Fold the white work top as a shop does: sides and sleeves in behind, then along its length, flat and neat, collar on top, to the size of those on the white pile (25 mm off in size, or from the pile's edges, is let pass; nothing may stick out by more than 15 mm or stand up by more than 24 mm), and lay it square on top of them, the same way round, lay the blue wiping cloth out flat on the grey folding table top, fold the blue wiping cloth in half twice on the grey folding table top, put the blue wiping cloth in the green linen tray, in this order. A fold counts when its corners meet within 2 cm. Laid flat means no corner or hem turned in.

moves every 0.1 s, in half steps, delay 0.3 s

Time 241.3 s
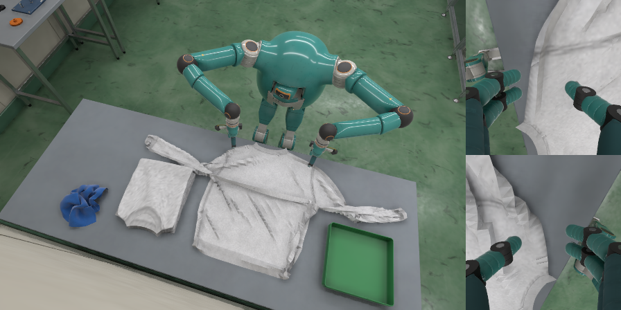C562 R500792422501600496487504599050t500466645i512533647m488533646e448717477 L597792395498600496454496411050t500534646i512467647m488467647e672722408

R510538491 L488538503
R508538494 L492540503
R505532497 L494532502
R502522496 L497522502
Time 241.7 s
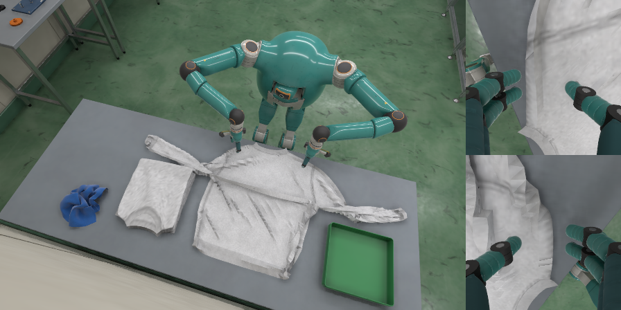C562 R504798419501600496478504597050t500466645i512533647m488533646e451720471 L592798397498600497447496415050t500534646i512467647m488467647e667726405

R501512497 L498512501
hold
hold
hold
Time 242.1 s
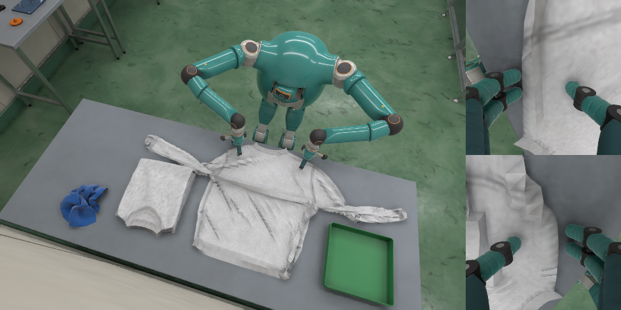C562 R505804418501600496478504597050t500466645i512533647m488533646e452724469 L591804397498600497447496415050t500534646i512467647m488467647e665730404

Rt500501500i500499500m500499500 Lt500498500i500502500m500502500
Rt500506499i500495499m500496499 Lt500493499i500505499m500505499
Rt500504500i500495500m500495500 L500502500500500500500t500489497i500509498m500509498
R502500499503500501500t500508500i500492500m500492500 L500500500502500499500t500489497i500509498m500509498
Rt500501500i500499500m500500501 L499500498t500488497i500510498m500511498
R502500499503500501500t500505499i500496499m500496499 L499498498502500499500t500493499i500507499m500507499
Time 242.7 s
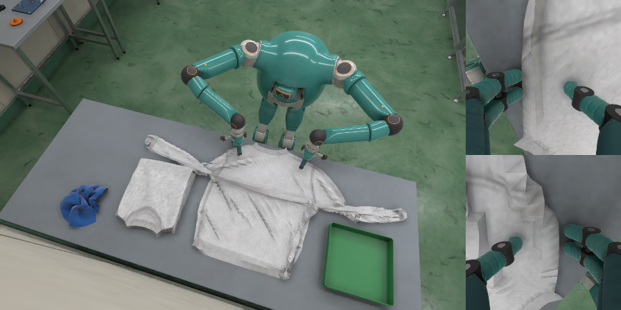C562 R505804418501600496478504597044t500469645i512530646m488531646e452724468 L591804397498600497447496415043t500530645i512470646m488470646e665730404

Rt500505500i500494500m500494500 L499500498t500503503i500499502m500499502
R499500498503500501500t500510501i500489501m500489501 L499500498502500499500t500498503i500505502m500504502
R499500498t500510501i500490501m500489501 Lt500493503i500509502m500508502e496492498
R501500497503500501500t500504500i500495500m500495500 L500500500502500499500t500497501i500504501m500504501
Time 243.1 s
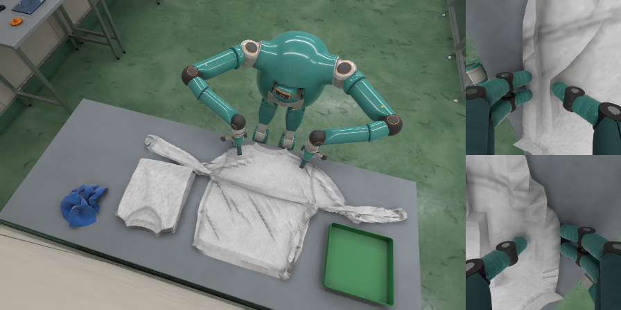C562 R505804418500600498478502597035t500474645i512526646m488526646e453725468 L591804397499600498447498415021t500518642i512480644m488481644e664730404

Rt500505500i500494500m500494500 Lt500495500i500505500m500505500
Rt500505500i500494500m500494500 L500502500502500499500t500494500i500506500m500506500
hold
Rt500505500i500494500m500494500 Lt500494500i500506500m500506500
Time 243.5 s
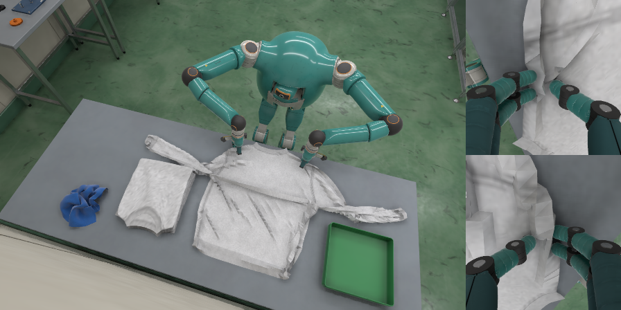C562 R505804418500600500478500598016t500483645i512516647m488516647e453725467 L591804397500600499447499415014t500516646i512484647m488484647e664729404

Rt500505500i500494500m500494500 L502502499502500499500t500494499i500506499m500507499
Rt500505500i500494500m500494500 Lt500494499i500506499m500507499
Rt500505500i500494499m500493499 Lt500494499i500506499m500507499
Ri500493499m500492499 Lt500499500i500505500m500507499
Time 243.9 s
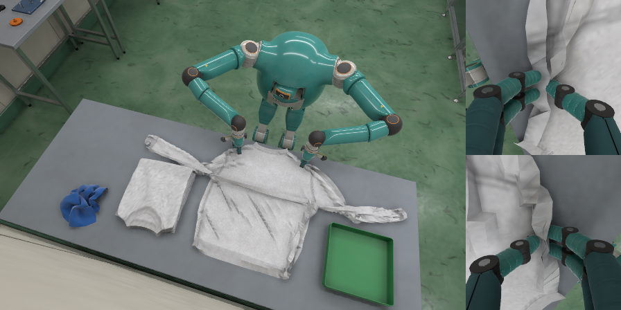C562 R505804418500600500478500598004t500488646i512509647m488510647e453725467 L591804397500600499447499415003t500510646i512491647m488490648e663729403

Rt500506497i500494497m500494497 Lt500499499i500506500m500508499
Rt500513494i500489495m500489495 Lt500494497i500504498m500506497
Rt500519491i500485493m500485493 Lt500487495i500507496m500510495
Rt500519491 Lt500481492i500511494m500513493
Rm500486493 Lt500482491i500512494m500514493
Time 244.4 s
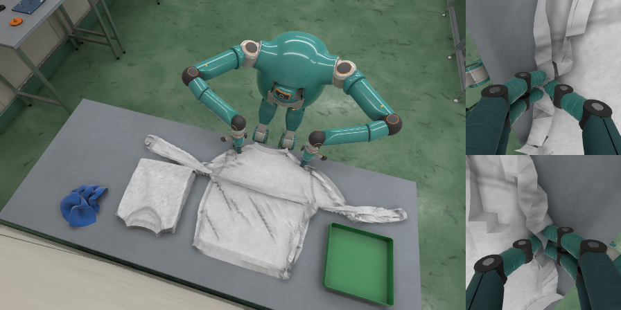C562 R505804418500600500478500598000t500490647i512506648m488506648e453725467 L591804397500600500447500415000t500510647i512496648m488494648e663729403

hold
hold
hold
hold
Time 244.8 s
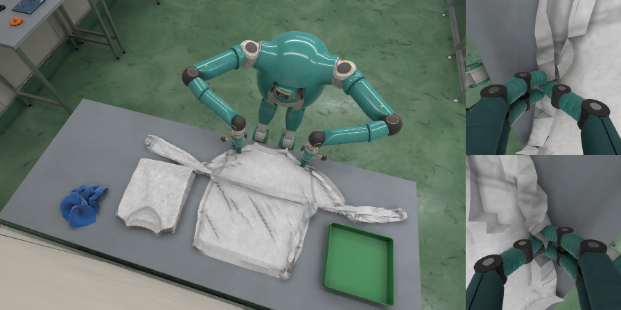C562 R505804418500600500478500598000t500490646i512506648m488505647e453725467 L591804397500600500447500415000t500507646i512496647m488495647e663729403

R499496503500504500500e502490499 L501498502
R500492507500508500500 L502494503500498500500
R502486513501516502500 L503488505500494500500
R501480516500520500500 L503482508500494500500
R503484519500518500500 L503486512501494502500t500484492
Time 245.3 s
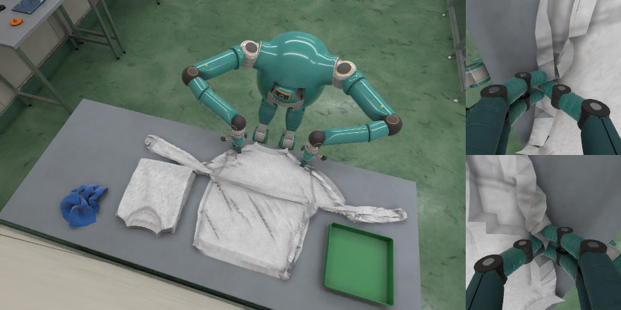C562 R505804418500600500480500598000t500490646i512506648m488505647e453724467 L591804397500600500447500415000t500507646i512496647m488495647e663729403

R503488522500516500500 L505488514
R506492523502512499500 L508494516500498500500
R507496524502510499500 L508496519
R506500527500508500500 L508500519
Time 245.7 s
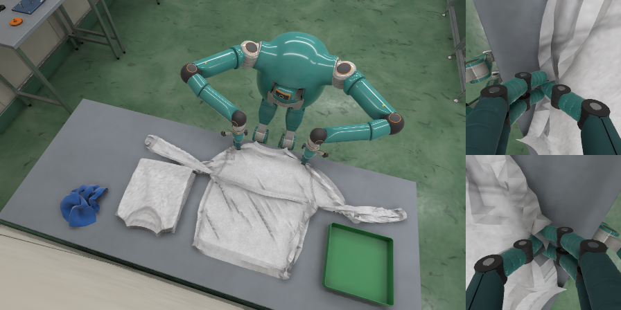C562 R506800422500600500492500600000t500491646i512505647m488504647e452722469 L592801399499600500451500413000t500506646i512496646m488495647e665728404

R505504528500508500500 L508502519
R506504527500508500500 L507502522
R506504527501506502500 L507502522
R506504527501506502500 L507502522
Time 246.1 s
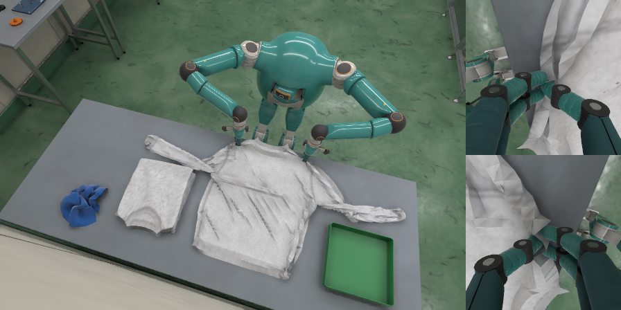C562 R507800427500600500500500600000t500491646i512505647m488504647e451721471 L593800403499600500452500413000t500506646i512497646m488495647e667727405

R506502527502508499500 L508504519
R506502523 L507502517
R504502517500504500500 L506502513
hold
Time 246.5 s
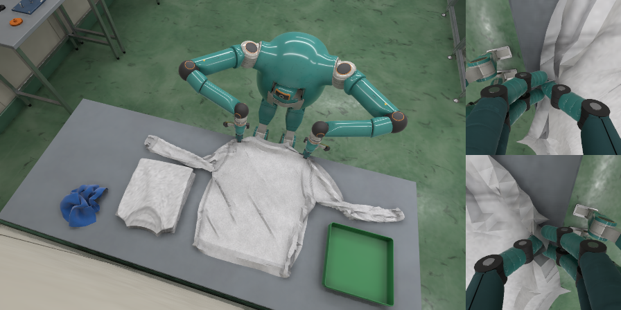C562 R509800433499600500505500600000t500491646i512505647m488504647e450721473 L595801407499600500451500413000t500506646i512497646m488495647e668727406

R499500503
L500500500
hold
hold
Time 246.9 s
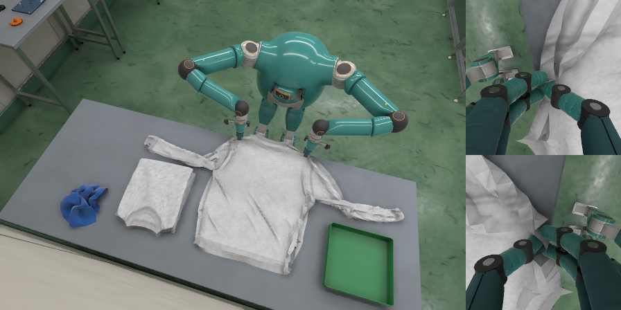C562 R509801436500600500508500600000t500491646i512505647m488504647e449721474 L596801409499600500452500413000t500506646i512497646m488495647e669727406

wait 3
R500510500t500517492i500487494m500488494 L500508500t500486493i500510495m500512494
R500518500t500511495i500493496m500494496 L500516500t500492495i500505497m500507496
Rt500496498i500508498m500508499 Lt500507499i500491500m500493499
R500500500t500499499i500504499m500504499 L501500502t500503500i500495500m500496499
R500488500500502500500t500490500i500512500m500513500 L501488502t500512500i500486500m500487500e499486503
R500476500500506500500t500494501i500506501m500507501 L499476503500496500500t500506501i500494501m500494501
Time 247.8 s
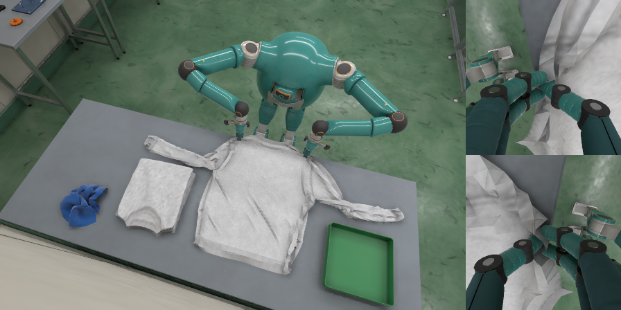C562 R509803436500600500508500600000t500491646i512505647m488505647e449722474 L596803409500600500451500413000t500507646i512496646m488495647e669728406

R498460494500518500500t500488500i500512500m500512500 L497460499500490500500t500511500i500488500m500489500
R493452490500530500500t500497500i500504500m500504500 L494452499502482499500t500504500i500496500m500496500
R488448482497536499500t500491500i500510500m500510500 L488448496500482500500t500511500i500489500m500489500
R482456476497538499500t500489500i500511500m500512500 L482456498500484500500t500516500i500484500m500484500
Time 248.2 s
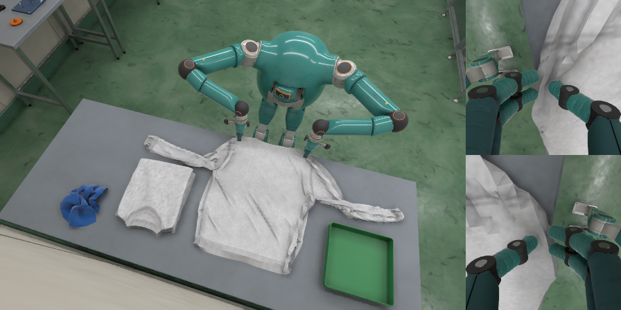C562 R509800436500600500510500600014t500484646i512515647m488515646e449720474 L596800410499600500452500412013t500516645i512486646m488485646e669726406

R475468471497538499500i500510500m500510500 L472470497499488498500
R470480467496538498500 L464482497500490500500m500491500
R468488464494538499500 L463492499502492499500
R467494462494536499500e499492503 L460494498500492500500
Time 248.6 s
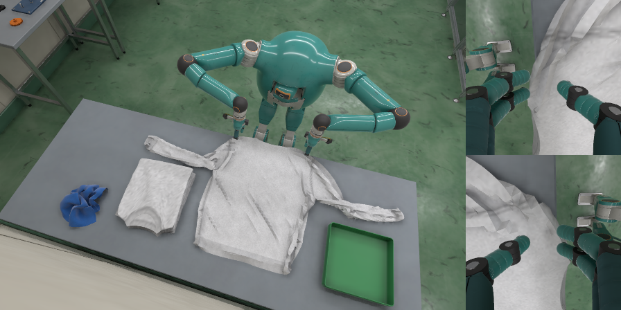C562 R507790432500600499534501594035t500473646i512525647m488525647e448716477 L594790409500600500464500407037t500528646i512474647m488474647e668722406

R466496460494536499500 L460498498500492500500e458496485
R466496460494538499500 L460498498500492500500
R467494462494538499500 L460496498500492500500
R469494461494536499500 L460494498500492500500
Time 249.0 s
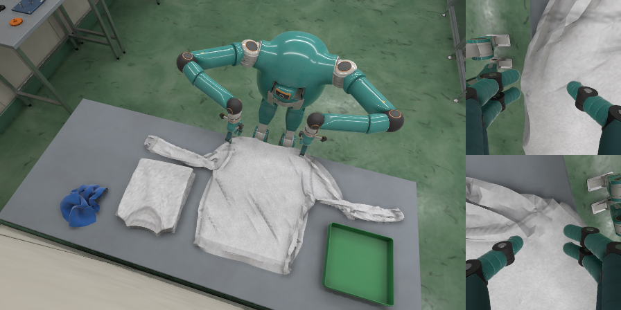C562 R500787425500600496559503581046t500468646i512531647m488531647e448715479 L586787409500600500470500405053t500536645i512465646m488466647e659722403

R469496461494536499500 L461498500500492500500
R469496461494538499500 L460498498500492500500
R467496462494538499500 L460498498498492501500
R467498462496536501500e505496489 L461496500498492501500
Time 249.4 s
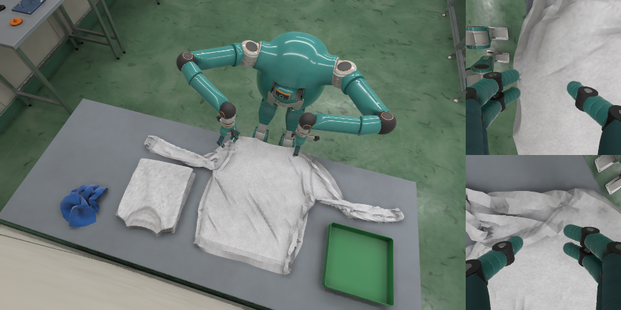C562 R493786416500600492579505561046t500468646i512531647m488531647e448715479 L577787408500600501476501403054t500536645i512465646m488466647e651721400

R467496462496536501500 L461496500500492500500
R468494459493538500500 L462498497500492500500
R466496460493538500500 L459498496500492500500
R467496462494538499500 L460498498500492500500
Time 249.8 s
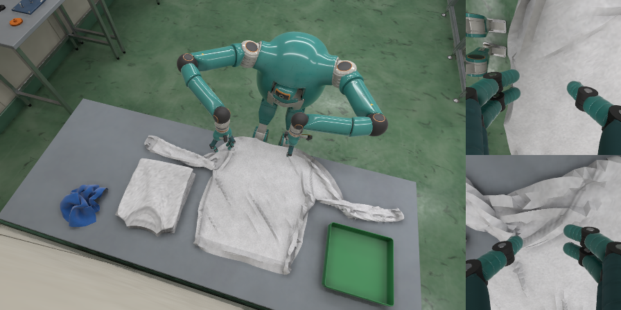C562 R486785407498599489593506537046t500468646i512531647m488531647e449715477 L568786408500600500482500402054t500536645i512465646m488466647e642722398

R467496462494538499500 L460498498501492502500
R468496459494536499500 L460498498499492503500
R468496459494536499500 L460496498498490501500
R467496462494538499500 L460496498500492500500
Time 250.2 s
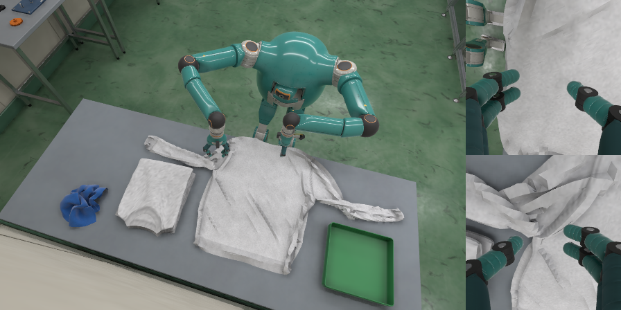C562 R479784399495599486599506509046t500468646i512531647m488531647e450716474 L560785407501600500488501401054t500536645i512465646m488466647e633722397

R467496462494538499500 L460496498500492500500
R467496462494538499500 L460496498500492500500
R466496460494536502500 L460498498500492500500
R466496460494536502500 L460498498500492500500
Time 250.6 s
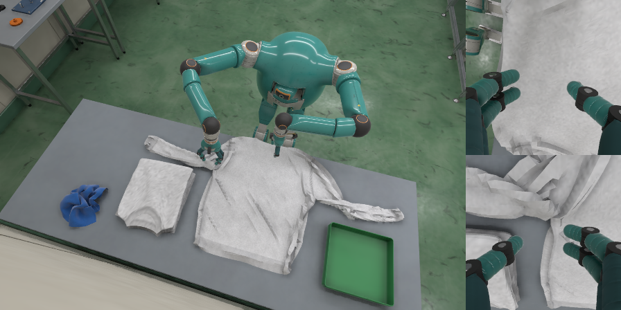C562 R472783390492598484598505481046t500468646i512531647m488531647e452717469 L551785407500600501494501400054t500536645i512465646m488466647e625722398

R468494459494538499500 L460498498498492501500
R468494459494538499500e526500468 L460496498498492501500
R468496459494536499500 L462496497500492500500
R470496462493536500500 L463496499500492500500
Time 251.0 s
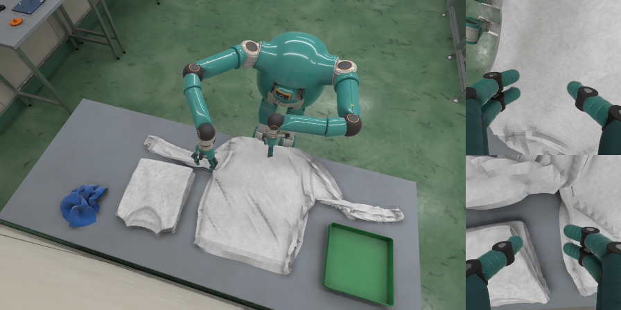C562 R465782381488598483589504454046t500468646i512531647m488531647e456718464 L542784406501600501501501400054t500536645i512465646m488466647e616723399

R475502471496530501500 L468500500500492500500
R480496477496520501500 L477498498
R489496488498510501500 L490498499
hold
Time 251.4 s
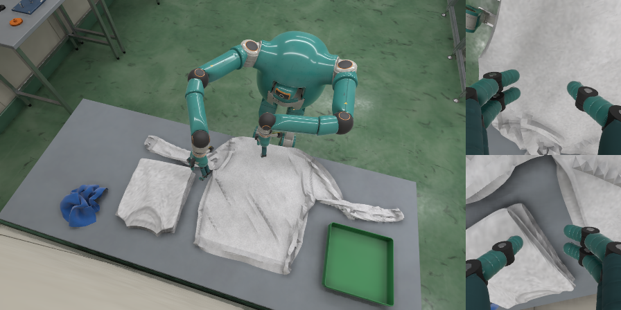C562 R458782373484597484573500431046t500468646i512531647m488531647e462719457 L534784406501600501507501400054t500536645i512465646m488466647e608722401

hold
hold
B501500501
B504499507
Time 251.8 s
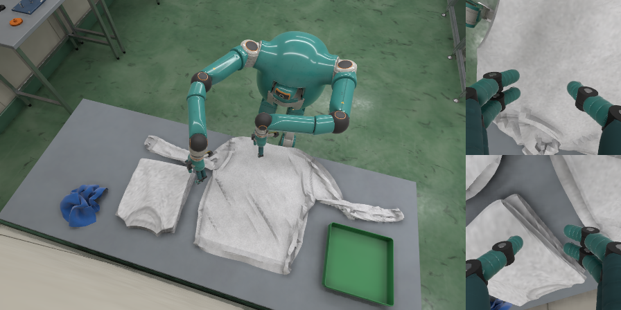C562 R455781369483597484566499425046t500468646i512531647m488531647e465720454 L531783406501600500509500400054t500536645i512465646m488466647e605722402

B510499519
L499502498 B517498532
B524498545
B529498556
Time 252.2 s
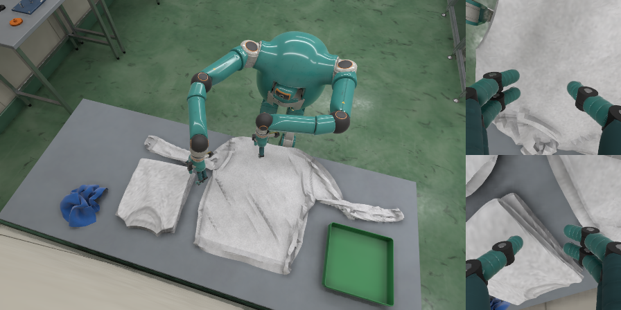C562 R457781367483597483567499426046t500468646i512531647m488531647e465720453 L532783404500600500510500401054t500536645i512465646m488466647e606722401

B534498565
B537497571
B539497575
L500500500500498500500 B539497576
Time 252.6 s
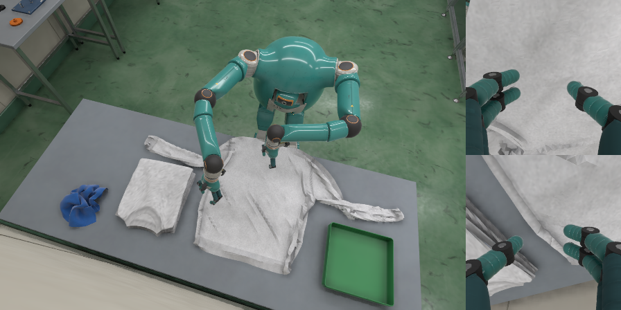C562 R475781340485597481577499436046t500468646i512531647m488531647e470720429 L545783388500600500524500403054t500536645i512465646m488466647e617722397

L500500500 B538498574
B536498570
B533498564
B528498555
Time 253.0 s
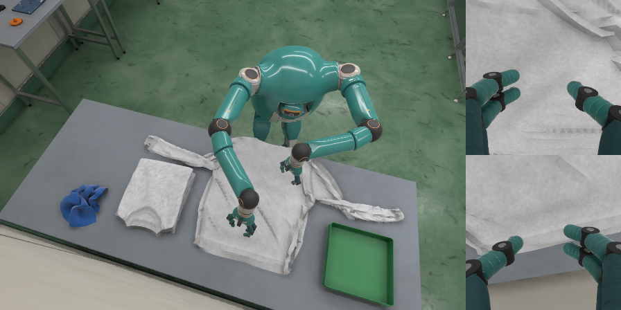C562 R511781305490597479589500455046t500468646i512531647m488531647e486720391 L568783367500600500546500411054t500536645i512465646m488466647e636722392

B523498544
B516498532
B509499518
hold
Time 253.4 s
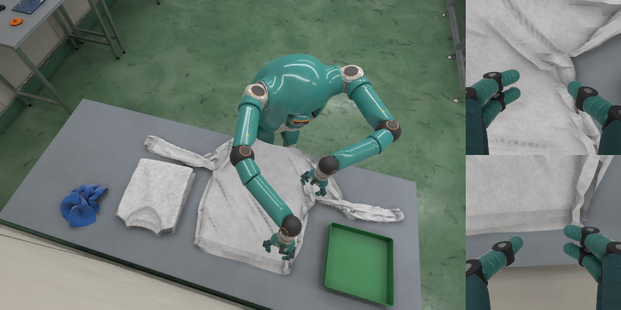C562 R546781283494597477596500472046t500468646i512531647m488531647e507720362 L591783354500600501561500421054t500536645i512465646m488466647e654722391

hold
hold
hold
hold
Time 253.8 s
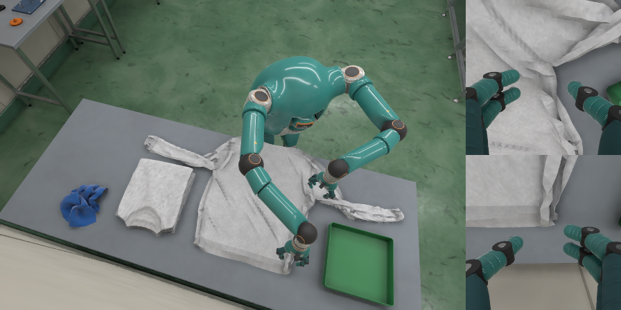C562 R556781278495597477597500476046t500468646i512531647m488531647e515720353 L597783352500600501565500424054t500536645i512465646m488466647e660722391

hold
hold
R502512496 L499510498
R503526491503502501500 L498522494501498502500
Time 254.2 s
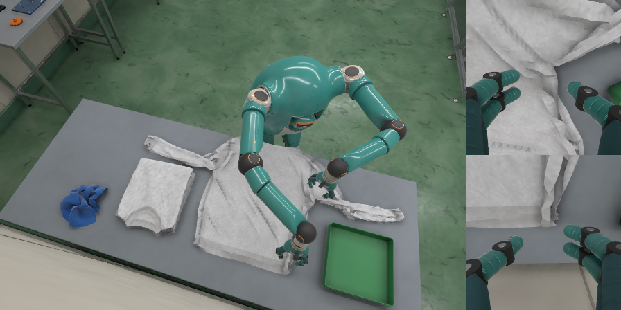C562 R555781279495597477597499476046t500468646i512531647m488531647e515720353 L597783352500600500565500424054t500536645i512465646m488466647e660722391

R504540485504504499500 L498536489502496503500t500496500i500503500m500503500
R507548481504506499500 L497542485503494505500t500497500
R508552483504506499500 L498544487505494504500t500497500
R507548486504506499500 L498542489504496502500t500491498i500507499m500507499
R503542491 L497538495501498502500t500499500i500501500m500501500
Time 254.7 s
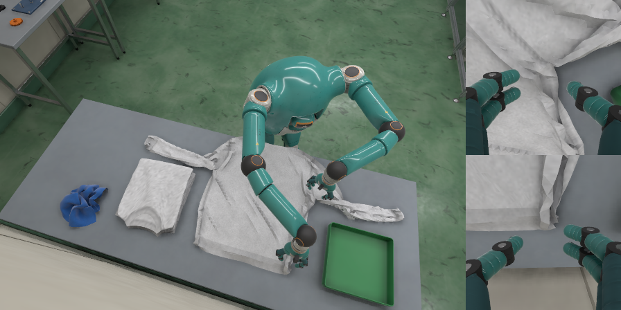C562 R556786277495597478597500475046t500468646i512531647m488531647e519723353 L596788351499600501566502425053t500535645i512466646m488466647e659725391

R502538492 L498534497m500499500
R499534496 L496532498
R501532497 L497532499
R501524497 L498526501
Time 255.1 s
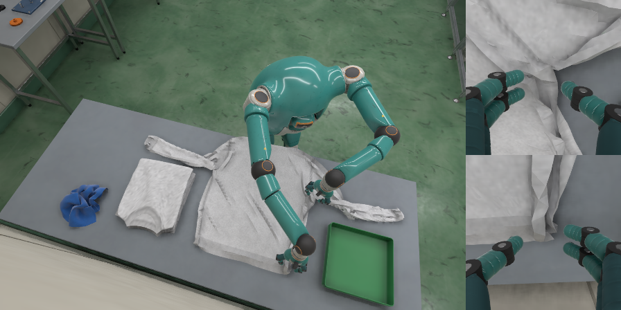C562 R557796274494598482596500471046t500468646i512531647m488531647e528731352 L596797349497600504568505427041t500529645i512471646m488471646e657731390

R500518500 L498518501
R499508498
hold
hold
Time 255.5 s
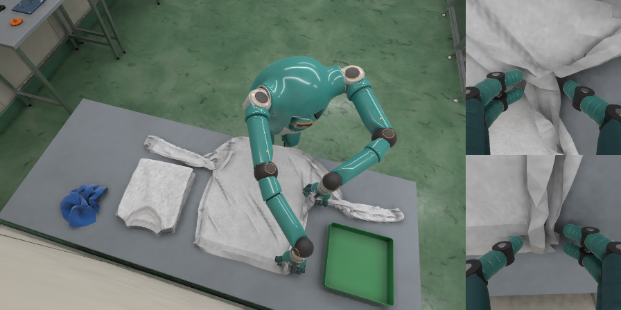C562 R557803273494598482596500471046t500468646i512531647m488531647e531735352 L595803348497600504568505427046t500532645i512469646m488469646e657734390

hold
Rt500502500i500498500m500498500 Lt500498500i500501500m500501500
Rt500507499i500495499m500495499 Lt500494499i500505499m500505499
Rt500512497i500491498m500492498 L500500500499500498500t500495500i500505500m500505500
Rt500511497i500491498m500491498 Lt500496500i500508500m500508500
R498500501t500512497i500490498m500490498 Lt500496501i500504501m500504501
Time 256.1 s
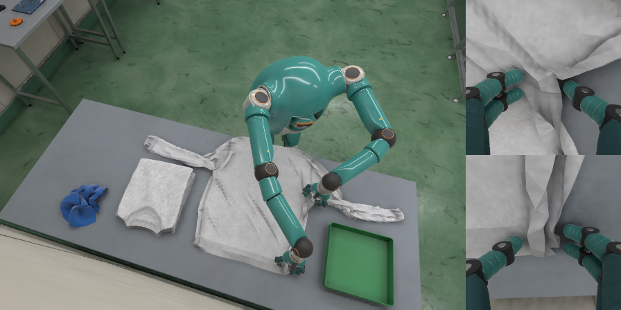C562 R557804273494598482596500471045t500468646i512531647m488531647e531736352 L595804349497600504568505427046t500532645i512469646m488469646e656735390

Rt500502503i500497502m500497502 L500500500497500499500t500492500i500507500m500507500
Rt500499503i500498502m500494502 Lt500499500i500501500m500501500
Rt500503503i500496502 L500502500499500498500t500495499i500505499m500505499
Rt500504500i500491500m500494500 Lt500493500i500507500m500507500
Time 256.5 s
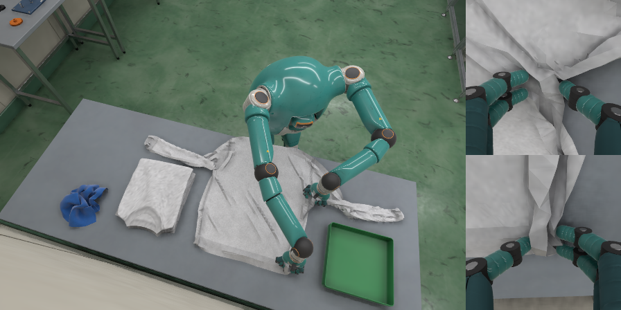C562 R557804273494598482596500471022t500481643i512521645m488521644e531736352 L595804349497600503568504427033t500526645i512476646m488476646e656735390

R497500499t500505500i500495500m500495500 L500502500499500498500t500496500i500504500m500505500
Rt500506500i500495500m500495500 Lt500496500i500504500m500504500
Ri500495500m500495500 L500500500499500498500t500496500i500505500m500505500
Rt500506500i500495500m500495500
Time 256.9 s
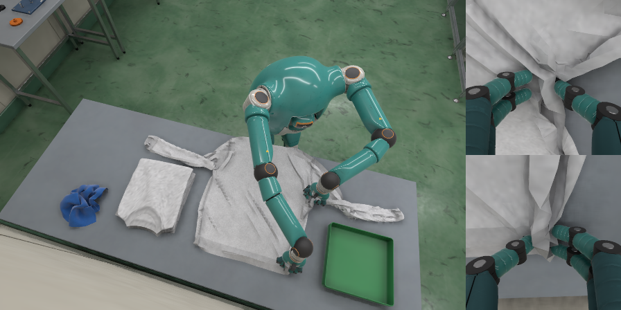C562 R557804273494598482596500471015t500484646i512516647m488515646e531736352 L595804349498600502568503427022t500519645i512481646m488480646e656735390

Rt500506500i500495500m500495500 Lt500496500i500505500m500505500
Rt500506500i500495500m500495500 Lt500496500i500505500m500505500
Rt500507499i500494500m500495500 Lt500495500i500505500m500505500
Rt500505499i500493500m500494500 Lt500495500i500506500m500505500
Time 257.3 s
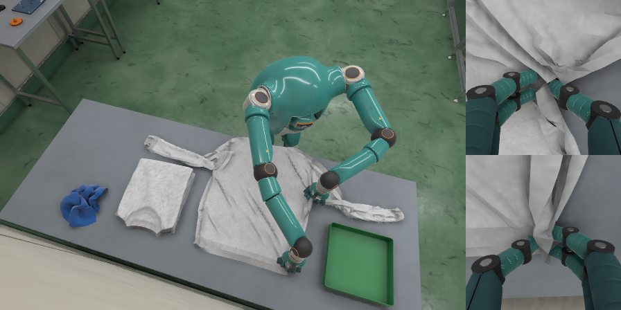C562 R557804273494598482596500471003t500489646i512510647m488510647e530736352 L595804349499600501568502427012t500514645i512486647m488485647e656734390

Rt500503498i500492499m500493499 Lt500495500i500506500m500506500
Rt500509496i500493497m500494497 Lt500495500i500506500m500506500
Rt500516493i500489495m500490495 Lt500494499i500507499m500506499
Rt500522490i500486493m500486493 Lt500493499i500503499m500507499
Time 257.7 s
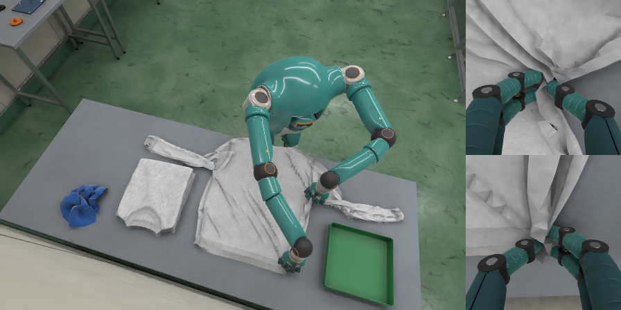C562 R557804273494598481596500471000t500492647i512507648m488507648e531736352 L595804349499600501568502427003t500510646i512490647m488490647e656734390

Ri500486493 Lt500494497i500506497m500505498
Rt500520490 Lt500488494i500511495m500509496
Lt500483491i500515493m500514493
Lt500482491i500515493
